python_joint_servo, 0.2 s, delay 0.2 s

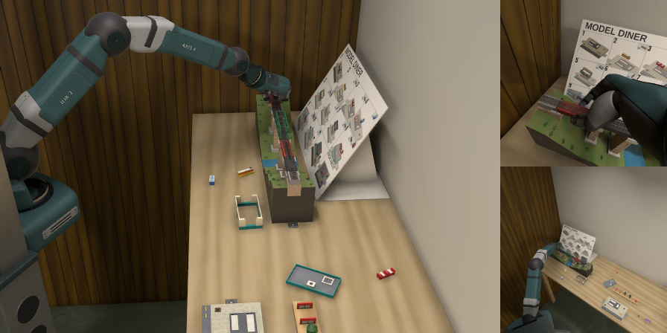R joints 30 42 77 14 44, 727 -338 127, 47 22 -86, 45 -89 2, 11, tips 16 27 125, 16 62 126, 7 44 66. Torso joints 581. Base. Camera -675 -947 867, 76 37 -54, 45 -90 1
arm.servo_j([0.515, 0.731, 1.337, 0.240, 0.765])
arm.gripper.move(0.011)
arm.move_thumb(0.016, 0.027, 0.125)
arm.move_index(0.016, 0.062, 0.126)
arm.move_middle(0.007, 0.044, 0.066)
torso.move(0.581)
base.move(0.000, 0.000, 0.000)

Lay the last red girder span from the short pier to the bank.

arm.servo_j([0.517, 0.728, 1.340, 0.240, 0.764])
arm.gripper.move(0.009)
arm.move_thumb(0.017, 0.027, 0.125)
arm.move_index(0.016, 0.061, 0.126)
arm.move_middle(0.007, 0.045, 0.066)
